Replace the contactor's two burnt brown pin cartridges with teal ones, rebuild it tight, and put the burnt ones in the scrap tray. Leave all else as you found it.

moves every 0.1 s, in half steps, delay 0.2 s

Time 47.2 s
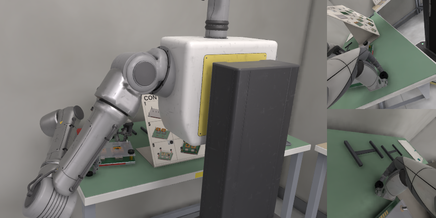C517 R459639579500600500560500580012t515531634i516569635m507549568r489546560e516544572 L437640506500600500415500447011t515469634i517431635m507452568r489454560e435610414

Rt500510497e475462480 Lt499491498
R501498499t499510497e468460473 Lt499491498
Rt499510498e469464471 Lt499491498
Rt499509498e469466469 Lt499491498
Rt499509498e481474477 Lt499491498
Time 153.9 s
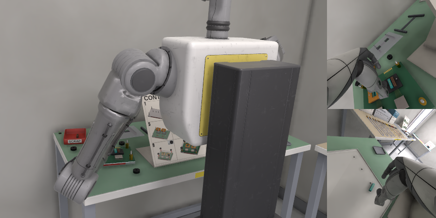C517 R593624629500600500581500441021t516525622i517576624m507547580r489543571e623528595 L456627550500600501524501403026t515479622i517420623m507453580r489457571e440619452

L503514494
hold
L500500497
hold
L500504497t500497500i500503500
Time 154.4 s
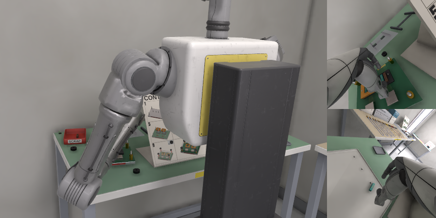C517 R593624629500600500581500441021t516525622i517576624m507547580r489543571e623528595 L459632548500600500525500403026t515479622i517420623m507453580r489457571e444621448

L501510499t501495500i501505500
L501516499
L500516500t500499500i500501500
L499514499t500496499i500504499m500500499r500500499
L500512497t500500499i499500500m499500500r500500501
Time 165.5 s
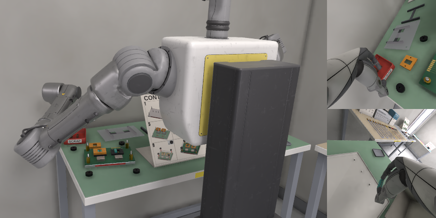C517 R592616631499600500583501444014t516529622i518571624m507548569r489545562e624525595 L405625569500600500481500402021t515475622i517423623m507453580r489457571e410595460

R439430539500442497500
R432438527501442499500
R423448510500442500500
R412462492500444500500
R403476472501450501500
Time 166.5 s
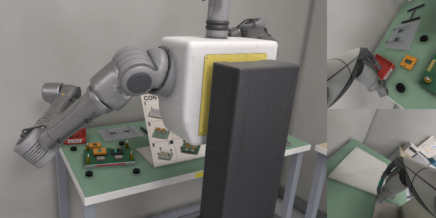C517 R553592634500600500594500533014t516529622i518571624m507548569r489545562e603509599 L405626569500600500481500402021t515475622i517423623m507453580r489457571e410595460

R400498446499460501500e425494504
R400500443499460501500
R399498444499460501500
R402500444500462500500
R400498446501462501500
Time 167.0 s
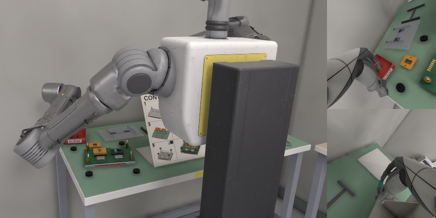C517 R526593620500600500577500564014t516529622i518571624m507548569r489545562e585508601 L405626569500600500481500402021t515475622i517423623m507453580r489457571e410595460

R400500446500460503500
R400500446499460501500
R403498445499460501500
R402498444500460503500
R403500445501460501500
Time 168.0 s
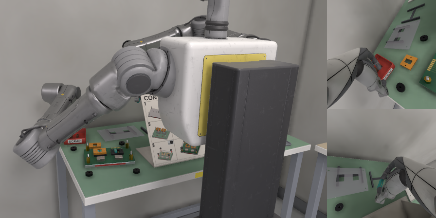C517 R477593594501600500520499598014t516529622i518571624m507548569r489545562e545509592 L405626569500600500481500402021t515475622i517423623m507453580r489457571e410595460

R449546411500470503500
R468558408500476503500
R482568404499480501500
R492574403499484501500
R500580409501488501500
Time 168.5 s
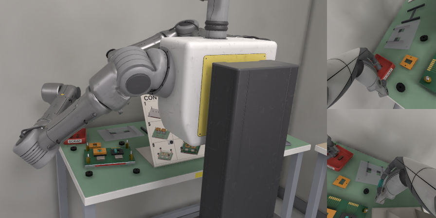C517 R457603571501600500488500599014t516529622i518571624m507548569r489545562e528516584 L405626569500600500481500402021t515475622i517423623m507453580r489457571e410595460

R510588422501490501500
R516586441
R521576462
R518556481
R511538491500498500500
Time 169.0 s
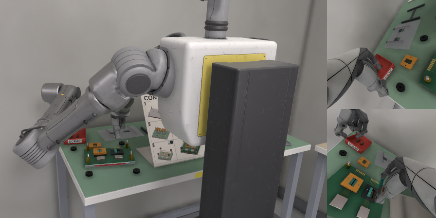C517 R457625550500600501478499598014t516529622i518571624m507548569r489545562e517530575 L405626569500600500481500402021t515475622i517423623m507453580r489457571e410595461

R506520497
hold
R504500498
hold
hold
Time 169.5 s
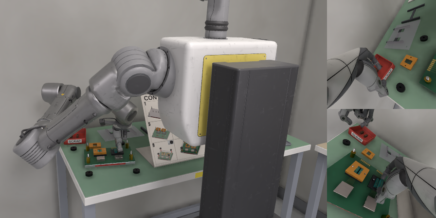C517 R459634548500600501477499597014t516529622i518571624m507548569r489545562e515536573 L405626569500600500481500402021t515475622i517423623m507453580r489457571e410595461

hold
hold
R504498501
hold
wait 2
R504498501
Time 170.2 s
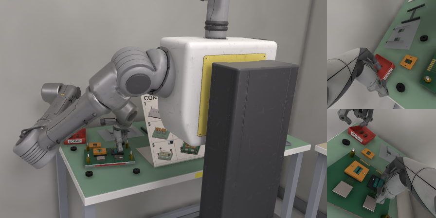C517 R459634548500600501477499597014t516529622i518571624m507548569r489545562e516536573 L405626569500600500481500402021t515475622i517423623m507453580r489457571e410595461

R503500503
R502500504500498500500
R503502503
R504504501
R504504498
R501502499
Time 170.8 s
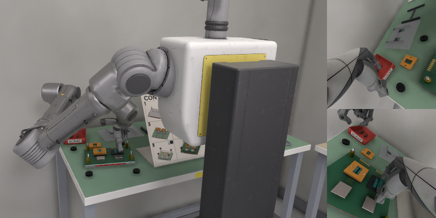C517 R459635549501600501476500597014t516529622i518571624m507548569r489545562e516536574 L405626569500600500481500402021t515475622i517423623m507453580r489457571e410595461

R501502499
R503504500
R504504498
hold
hold
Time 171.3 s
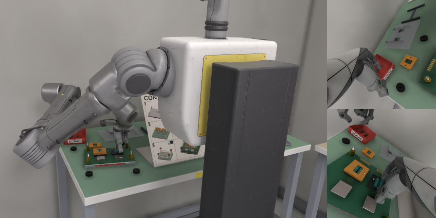C517 R459636549501600501476499597014t516529622i518571624m507548569r489545562e516537573 L405626569500600500481500402021t515475622i517423623m507453580r489457571e410595461

hold
Rt500503499i500498499
R503500500t500499500i500499500
Ri500501500
Rt500499500
Rt500499500i500502500
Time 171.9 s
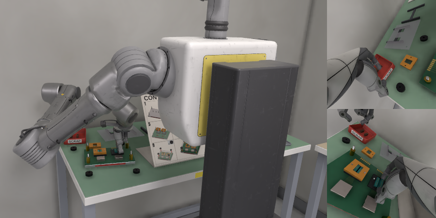C517 R459636549501600501476499597015t516529622i518572624m507548569r489545562e516538573 L405626569500600500481500402021t515475622i517423623m507453580r489457571e410595461

R501498499t500499500
R501492499t500498500i500502500
R501484499t500499500
R503476500m500499504r500499503
R504470498m500500506r500499506
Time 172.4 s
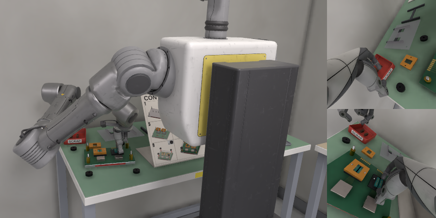C517 R459636549501600501476500597018t516527622i518574624m507548569r489545562e516538573 L405626569500600500481500402021t515475622i517423623m507453580r489457571e410595461

R503474500m500500507r500499506
Ri499500500m500500506r500500505
R503496500m500499505r500500503
Rr500500502
hold
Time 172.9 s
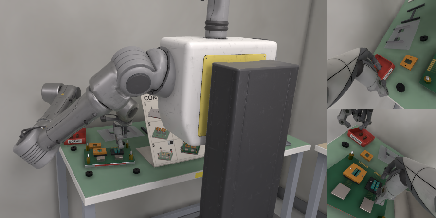C517 R459631549500600501476499597019t516526622i518574624m507548577r489544569e516534574 L405626569500600500481500402021t515475622i517423623m507453580r489457571e410595461

R503490500r500500501 Lt499504500i499496500
R503474500 Lt499506500i499495500
R499456510499504501500
R492444523499508501500
R489436544500512500500
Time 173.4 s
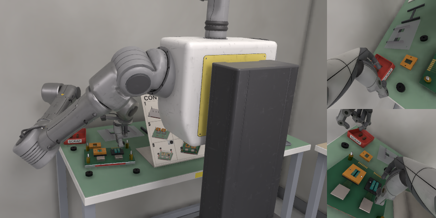C517 R459629549501600501476500597018t516526622i517574624m507547580r489544571e517532575 L405626569500600500481500402025t515478622i517420624m507453580r489457571e410595461

R490428564500518500500
R499424578500522500500
R513422586500524500500e547460535
R529424587500524500500
R538424585500526500500
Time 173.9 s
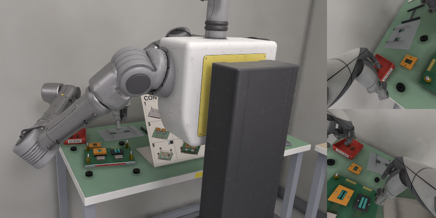C517 R457612561500600500489500599018t516526622i517574624m507547580r489544571e522521580 L405626569500600500481500402029t515481622i516418624m507453580r489457571e410595461

R548430583500526500500 L510498498500496500500
R562442580500528500500 L520498499500492500500
R579456574500528500500 L538500503500482500500
R593470565501528499500 L561502505500472500500
R603482557501528499500 L578506507500464500500
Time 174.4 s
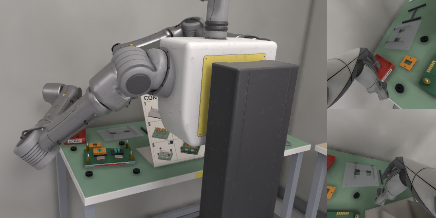C517 R467595583500600500512500599018t516526622i517574624m507547580r489544571e538511589 L406626569500600500484500401029t515481622i516418624m507453580r489457571e411596460

R609490550501528499500 L587510507500458500500
R608494546499528499500 L582520506499462501500
R601498542499526499500 L567532505499470501500
R583498537500520497500 L545538504499480501500
R560498523501514499500 L524538501500488500500
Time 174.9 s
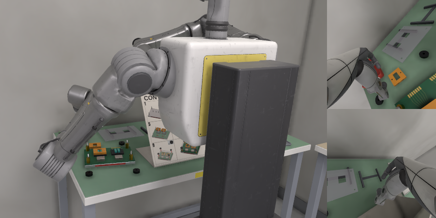C517 R492590598499600500536500593018t516526622i517574624m507547580r489544571e559506597 L424628571501600500514500401029t515481622i516418624m507453580r489457571e424608463

R533498512501508499500 L508526500
R514498502 L503512497
R503498500
hold
hold
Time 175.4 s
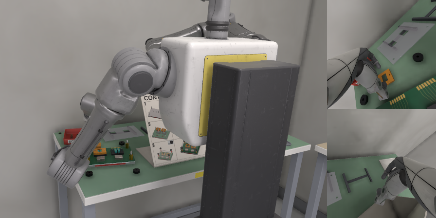C517 R506590604500600500546500589018t516526622i517574624m507547580r489544571e570505599 L430636572501600500524500403029t515481622i516418624m507453580r489457571e432613463

hold
hold
L503496500
hold
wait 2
L500510500
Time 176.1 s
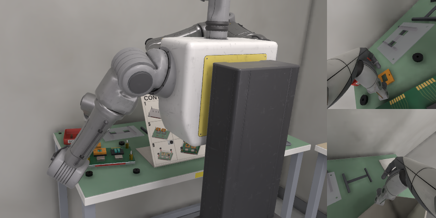C517 R506590604500600500546500589018t516526622i517574624m507547580r489544571e570505599 L430636572501600500524500403029t515481622i516418624m507453580r489457571e432613464

L501522501500502500500
L501528501
L501526499
L501516499
hold
L501498499
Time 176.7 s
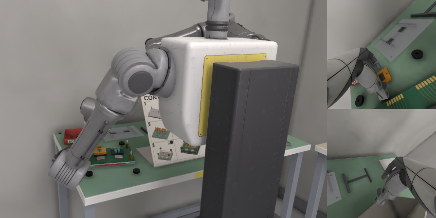C517 R505590604500600500546500589018t516526622i517574624m507547580r489544571e570505599 L430641572501600500523500403029t515481622i516418624m507453580r489457571e433614463

hold
Lt500498500i500502500
Lt501495500i501505500
hold
Lt501496500i501505500
Lt500501500i500501500
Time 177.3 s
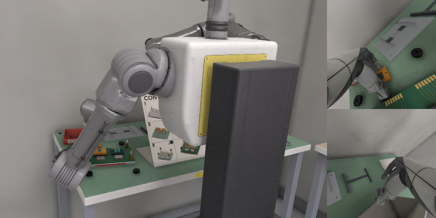C517 R505590604500600500546500589018t516526622i517574624m507547580r489544571e570505599 L430642572501600500523500403025t515478622i517421624m507453580r489457571e433614462

Lt500498500i500504499
Lt500496499i500505498m500500497r500500497
L501498499t500495500
L501496499t500495499m500500496r500500497
L501496499m500500497r500499497
L501494499501500499500t500495499m500500497
L501494499503500497500t500494499i500505499r500499498
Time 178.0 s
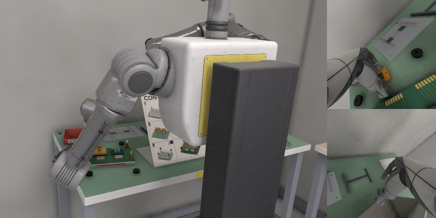C517 R506590604500600500546500589018t516526622i517574624m507547580r489544571e570505599 L430642572501600500523500403022t515477622i517424623m507453577r489457568e433614462

L500494497503500494500
L500496497503500494500t500493499i501507499m500500498r500499498
L500494497504500493500t500492499i501509498m500500497r500499497
L501492499503500494500t500491498m500500497
L501488499501500496500t501489498i502511497m500499497r500499498
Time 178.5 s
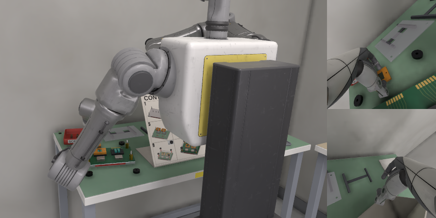C517 R505590604500600500546500589018t516526622i517574624m507547580r489544571e570505599 L430641572504600502523501403022t515476622i517424623m507453573r489455565e433614462

L501480499500500497500t501489497r500499498
L501474499t501489497i502511496m500499498
L501480499t501489497
Lt500489498m500500499r500500499
Lt500489498
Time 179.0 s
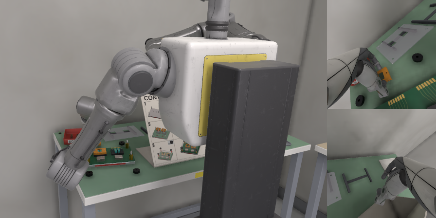C517 R505590604500600500546500589018t516526622i517574624m507547580r489544571e570505599 L430637572508600503523501403022t515476622i518424624m507452569r489453561e432613462

Lt500489498
L501496499t501489497
L503482497
L507466496
L519454485501500499500
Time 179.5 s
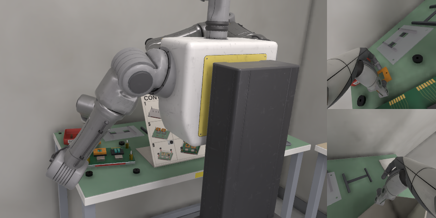C517 R505590604500600500546500589018t516526622i517574624m507547580r489544571e570505599 L430636572508600503523501403022t515476623i518424624m507452568r489453560e431613462

L534450472501500496500
L553460451501500496500
L570474439500500494500
L584490428501500493500
L589500425500500492500
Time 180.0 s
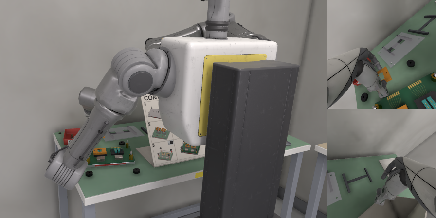C517 R505590604500600500546500589018t516526622i517574624m507547580r489544571e570505599 L437626567509599504524502403022t515476622i518424624m507452568r489453560e431613460

L581510431500500492500
L565518445500500494500
L541526467
L521526484500500497500
L508518494
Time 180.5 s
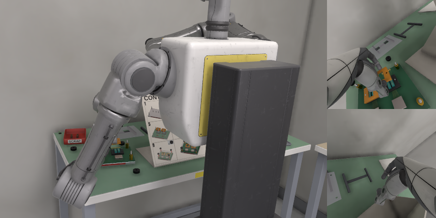C517 R506590604500600500546500589018t516526622i517574624m507547580r489544571e570505599 L456627550515599506524502403022t515476622i518424624m507452568r489453560e442620446

L503506497499500499500
hold
hold
hold
L500502500502500507500
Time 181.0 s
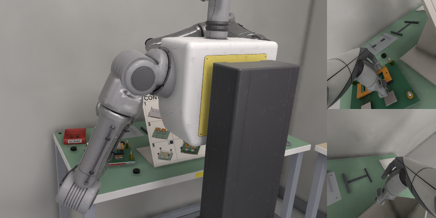C517 R505590604500600500546500589018t516526622i517574624m507547580r489544571e570505599 L459631548516599505524501403022t515476622i518424624m507452568r489453560e444621443

L499506501502500513500
L500506500502500510500
L501504499
L501506499
L500506497
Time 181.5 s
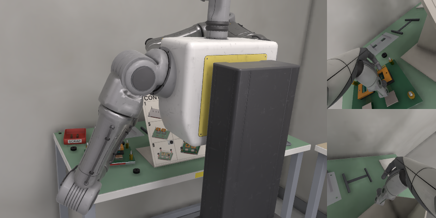C517 R506590604500600500546500589018t516526622i517574624m507547580r489544571e570505599 L458632548510599506524503403022t515476622i518424624m507452568r489453560e445621443

L500506497
L501510499
L500508500
L501508499
hold
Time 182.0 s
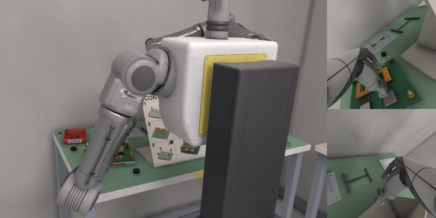C517 R506590604500600500546500589018t516526622i517574624m507547580r489544571e570505599 L458634548510599506524503403022t515476622i518424624m507452568r489453560e446622442

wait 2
Lt501494499i501505498
Lt500499500i500500501
Lt500501500i500499500
hold
Lt500502500i500498500
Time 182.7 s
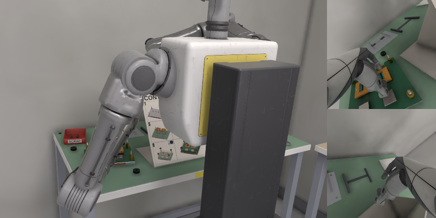C517 R506590604500600500546500589018t516526622i517574624m507547580r489544571e570505599 L458635548510599506524503403022t515476622i518424624m507452568r489453560e446622442

Lt499504500i499495500m500501503r500501503
Lt499504500i499494499m500501507r500501506
Lt500502500i499496499m500502508r500501506
Lt500501500m500500507r500501506
Lm500500505r500501505
L500492500r500502504
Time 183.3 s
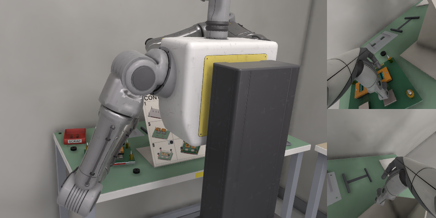C517 R506590604500600500546500589018t516526622i517574624m507547580r489544571e570505599 L458635548510599506524503403029t515481622i517418623m507453574r489455565e446622442

L501482499m500500502
L501474499
L501472499
L500478497
L501488499
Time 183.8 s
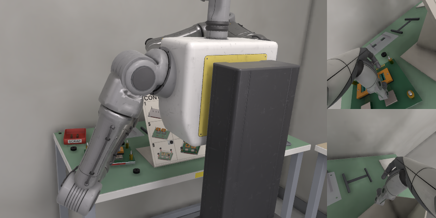C517 R506590604500600500546500589018t516526622i517574624m507547580r489544571e570505599 L458633548510599506524503403029t515481622i517418623m507453580r489457571e445622443

L501496499
hold
hold
Rt500500501i500502502
Rt499494507i499510508
Rt496481512i498523512
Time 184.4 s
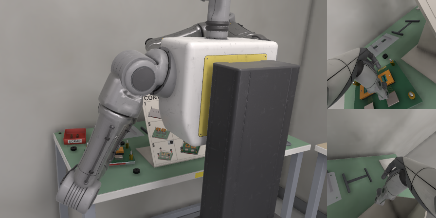C517 R506590604500600500546500589018t516526622i517575624m507547580r489544571e570505599 L458630548510599506524503403029t515481622i517418623m507453580r489457571e444621444

Rt494470510i499531508
Rt495472504i500525502
Ri501513498
Rt499492498
hold
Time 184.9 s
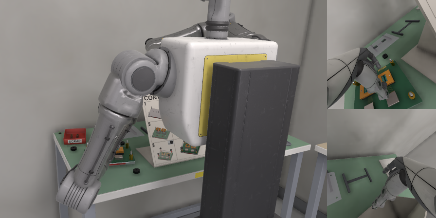C517 R506590604500600500546500589068t509495634i516610635m507547580r489544571e570505599 L458630548510599506524503403029t515481622i517418623m507453580r489457571e444621444

hold
Lt500500501i500499502m500500501
Lt499505506i501492508m499499512
Lt497515511i503481512m498485537
Lt495524510i507475509m499461550
Lt496522505i507483504m501438540
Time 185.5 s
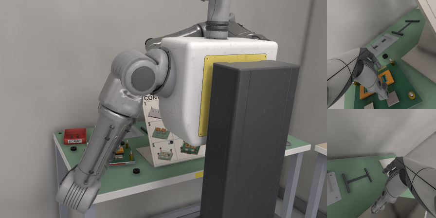C517 R506590604500600500546500589071t509490633i516608636m507547580r489544571e570505599 L458630548510599506524503403031t514482624i517415627m507453583r489457571e444621444

Li506491500m502449518
Lt499506498i503497499m502471502
Lt500503499
hold
Rt501505501i500499500 L501490501t501495500i500505500m500504500
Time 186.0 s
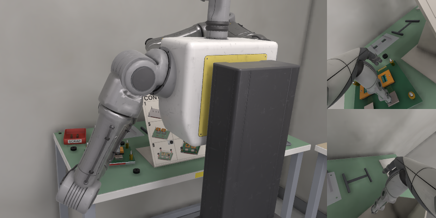C517 R506590604500600500546500589071t509490633i516608636m507547580r489544571e570505599 L458630548510599506524503403103t509509633i525389635m507389635r489457571e444621444

Rt501509501i500496500 L500478506500502500500t501491501i500509501m500508501
Rt502511500i500494499 L496468519500510503500t502489501i500511501m500511501
Rt502510500i500496499 L490468540500522503500t502489500i500510500m500511500
Rt502509500i500497498 L485474563500534503500t502489500i500510499m500511499
Rt502510500i500495499 L482484581500544503500t502489500i500510500m500511500
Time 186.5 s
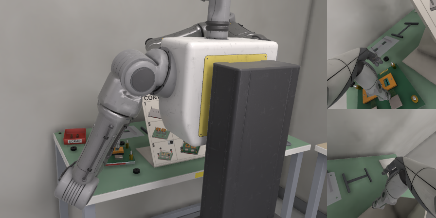C517 R506590604500600500546500589057t510501634i516600637m507547580r489544571e570505599 L458625551510599506519504402086t510500634i526399636m507397636r489457571e442620448

Rt502511500i500493500 L482492593502550504500t501495500i500505500m500511500
Rt502510500i500490500 L487494597502552504500t501496500i500505500m500505500
R503498497t502510500i500490500 L494496595502552504500t501496500i500504500m500504500
Rt501508500i500489500 L505496595503554503500t500496500i500502500
Rt500499500i500499500 L516496594503554503500t500500501i500501500m500501500
